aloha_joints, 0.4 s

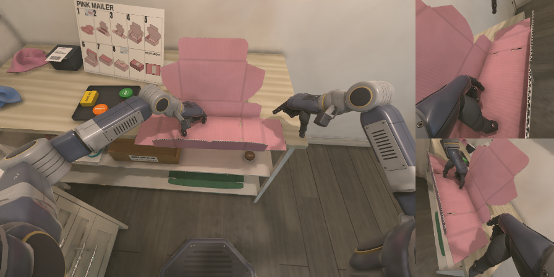R joints 68 55 -69 96 70 -73 -22, 508 -269 103, 4 3 -100, 79 61 6, 72, tips 15 -13 123, 15 106 124, 6 43 74, -10 40 66, -22 39 60. L joints 33 62 -86 78 65 -51 -6, 555 52 16, 1 0 -100, -65 76 0, 54, tips 14 0 124, 15 -93 125, 6 -44 74, -10 -40 66, -22 -39 60. Torso joints 585. Base. Head 0 55. Camera 102 -1 595, 57 0 -82, 0 -100 0
[0.580, 1.077, -1.494, 1.368, 1.136, -0.895, -0.111, 0.56, 0.014, 0.000, 0.124, 0.015, -0.093, 0.125, 0.006, -0.044, 0.074, -0.010, -0.040, 0.066, -0.022, -0.039, 0.060, 1.186, 0.964, -1.205, 1.671, 1.223, -1.276, -0.390, 0.75, 0.015, -0.013, 0.123, 0.015, 0.106, 0.124, 0.006, 0.043, 0.074, -0.010, 0.040, 0.066, -0.022, 0.039, 0.060, 0.585, 0.000, 0.000, 0.000, 0.003, 0.966]

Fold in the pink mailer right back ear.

[0.583, 1.059, -1.505, 1.351, 1.133, -0.877, -0.129, 0.55, 0.017, -0.002, 0.125, 0.015, -0.094, 0.125, 0.006, -0.044, 0.074, -0.010, -0.040, 0.066, -0.022, -0.039, 0.060, 1.120, 0.972, -1.204, 1.583, 1.196, -1.243, -0.392, 0.75, 0.016, -0.012, 0.124, 0.015, 0.106, 0.124, 0.006, 0.043, 0.074, -0.010, 0.040, 0.066, -0.022, 0.039, 0.060, 0.584, 0.000, 0.000, 0.000, 0.003, 0.966]
